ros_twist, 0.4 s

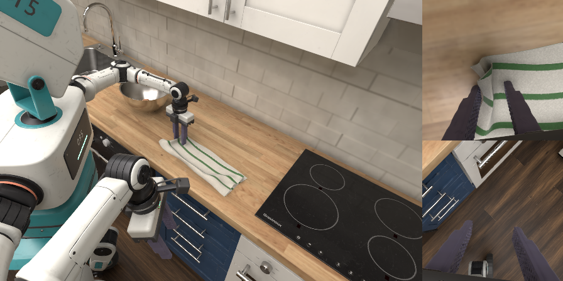R 386 -240 198, 27 0 -96, -16 -99 -5, 64. L 437 352 13, 3 -3 -100, 69 -72 4, 38. Camera 388 -558 795, 16 75 -64, 99 -12 11

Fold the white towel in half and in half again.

right_twist: {linear: {x: 0.000, y: 0.000, z: 0.000}, angular: {x: 0.00, y: 0.00, z: 0.00}}
right_gripper: {position: 0.064}
left_twist: {linear: {x: 0.001, y: -0.001, z: -0.002}, angular: {x: -0.01, y: 0.01, z: 0.00}}
left_gripper: {position: 0.018}
